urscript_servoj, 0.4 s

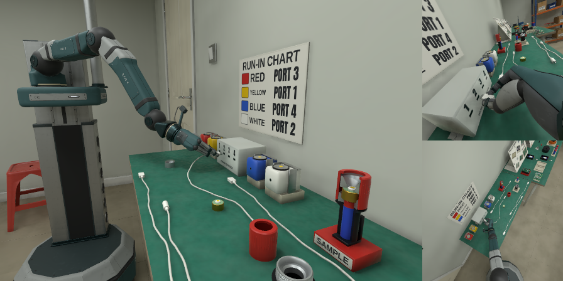R joints -48 75 73 -30 71, 549 592 856, -1 84 -55, 100 -2 -5, 5, tips 18 32 124, 16 58 126, 6 46 62. Torso joints 707. Base. Camera 1272 362 1060, -94 28 -21, 29 96 -1
servoj([-0.8320, 1.3059, 1.2685, -0.5165, 1.2374])
rq_move(242)
set_thumb([0.018, 0.032, 0.124])
set_index([0.016, 0.058, 0.126])
set_middle([0.006, 0.046, 0.062])
set_torso([0.707])
set_base([0.000, 0.000, 0.0000])

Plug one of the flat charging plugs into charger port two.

servoj([-0.8394, 1.3258, 1.2279, -0.4955, 1.2409])
rq_move(255)
set_thumb([0.020, 0.048, 0.119])
set_index([0.019, 0.042, 0.119])
set_middle([0.007, 0.045, 0.062])
